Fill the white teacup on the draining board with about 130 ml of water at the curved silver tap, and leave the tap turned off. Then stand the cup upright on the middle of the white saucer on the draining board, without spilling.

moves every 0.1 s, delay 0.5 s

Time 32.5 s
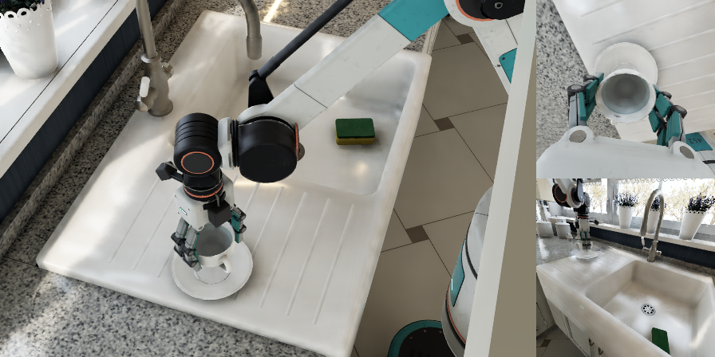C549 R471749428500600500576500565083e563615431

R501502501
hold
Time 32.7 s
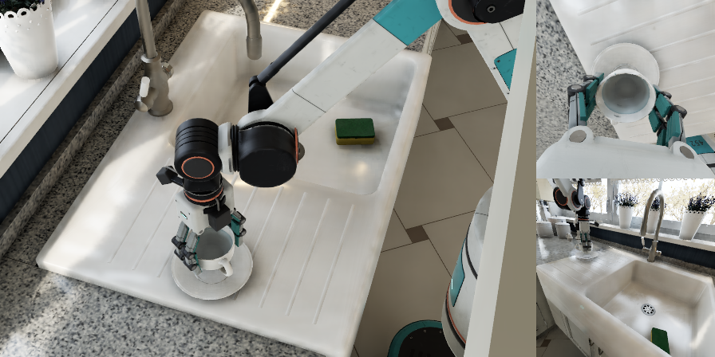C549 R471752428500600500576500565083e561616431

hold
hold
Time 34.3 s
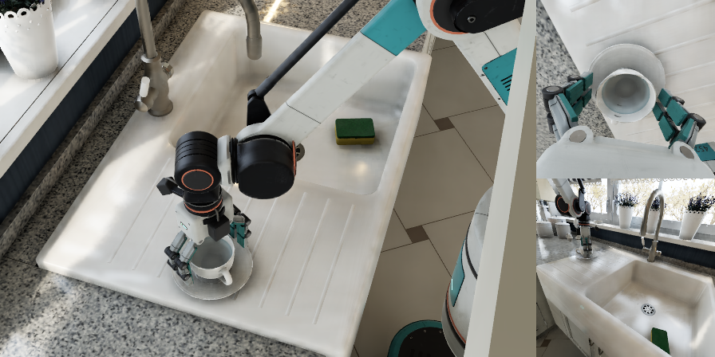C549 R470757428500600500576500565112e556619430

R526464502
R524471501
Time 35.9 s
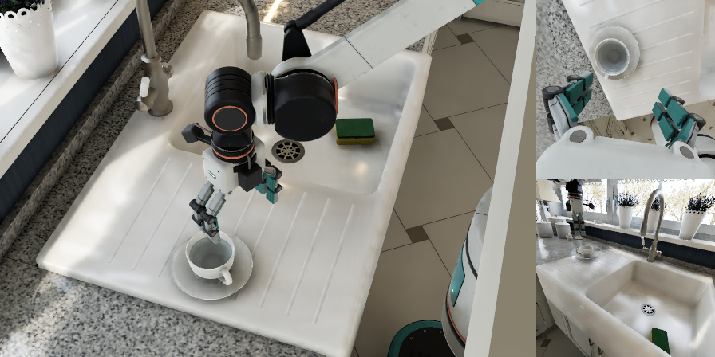C549 R484727428500600500576500565112e585604431

hold
hold
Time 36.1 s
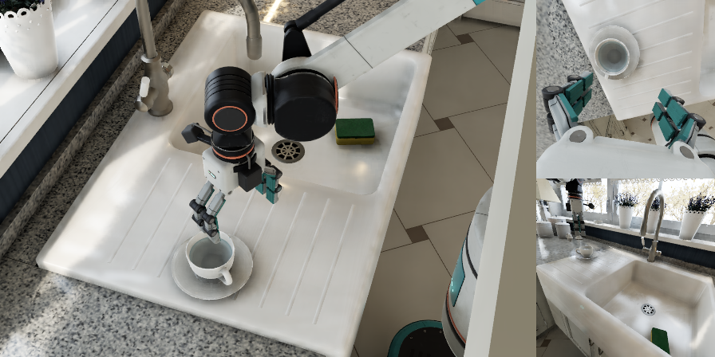C549 R484727428500600500576500565112e585604431

hold
hold
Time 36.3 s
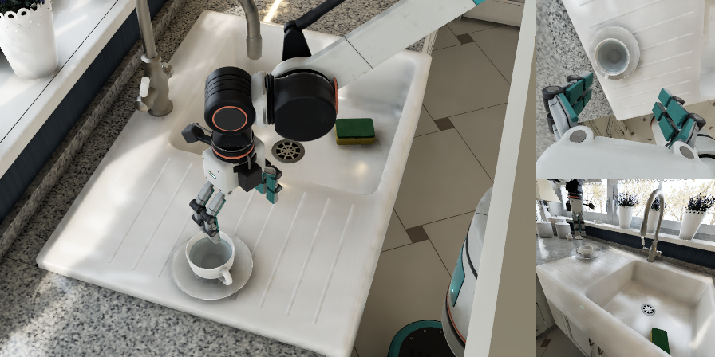C549 R484727428500600500576500565112e585604431

hold
hold
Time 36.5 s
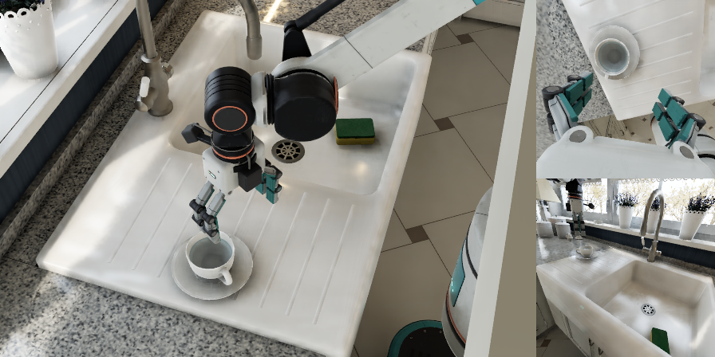C549 R484727428500600500576500565112e585604431

hold
hold
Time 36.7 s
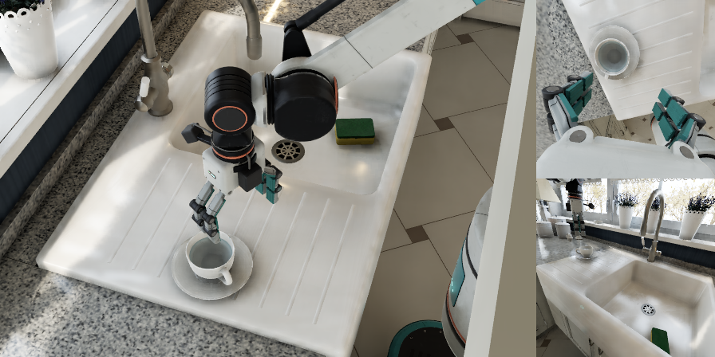C549 R484727428500600500576500565112e585604431

done
